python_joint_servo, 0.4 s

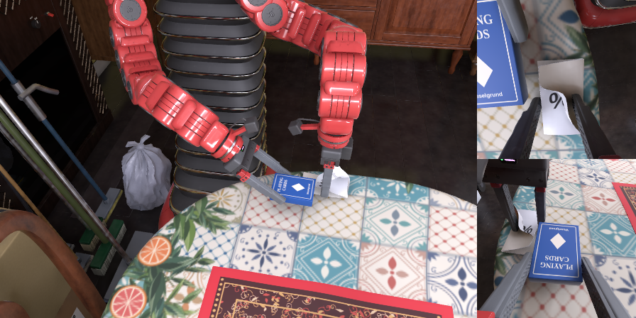R joints -39 8 4 22 46 -25 133, 463 301 55, 4 78 -63, 100 -4 1, 65. L joints 25 4 32 29 71 -37 86, 406 397 17, 2 0 -100, -100 4 -2, 43. Torso joints 683. Camera 1046 355 717, -69 -18 -70, -20 98 -5
right.servo_j([-0.684, 0.133, 0.078, 0.383, 0.797, -0.435, 2.321])
right.gripper.move(0.065)
left.servo_j([0.437, 0.075, 0.559, 0.498, 1.243, -0.647, 1.499])
left.gripper.move(0.043)
torso.move(0.683)

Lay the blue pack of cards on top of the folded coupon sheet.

right.servo_j([-0.674, 0.135, 0.077, 0.382, 0.809, -0.439, 2.312])
right.gripper.move(0.055)
left.servo_j([0.409, 0.077, 0.553, 0.489, 1.222, -0.640, 1.492])
left.gripper.move(0.055)
